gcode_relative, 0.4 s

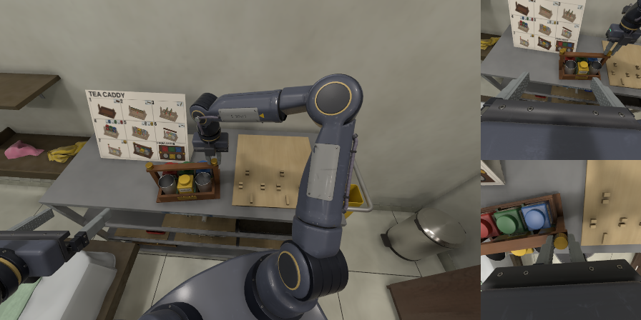R 482 -115 154, 1 0 -100, -40 -92 -1, 24. L 318 213 322, 78 -33 -53, -39 -92 0, 110. Base. Camera 42 -30 692, 58 -25 -77, -39 -92 0

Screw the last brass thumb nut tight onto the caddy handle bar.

T1 G91 G1 X0.4 Y0.5 Z-0.2 A0.1 B0.0 C-44.5 S20.5
